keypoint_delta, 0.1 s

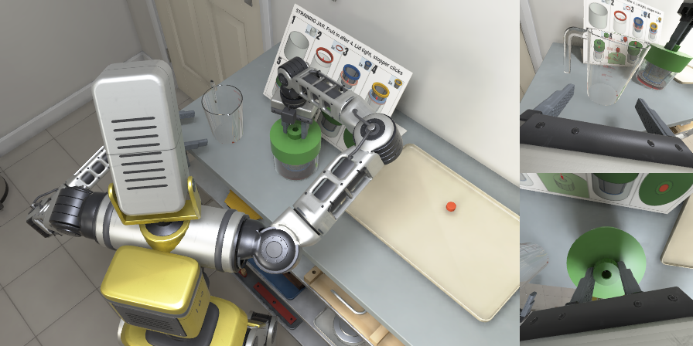R 17 1080 909, 0 100 0, 90 0 -43, 41. L -267 1160 1004, 89 26 36, 38 -1 -93, 110. Base. Camera 1229, -6 81 58, 100 7 0

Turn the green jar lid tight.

R500505500522499496478499504 L500500500 B500500500
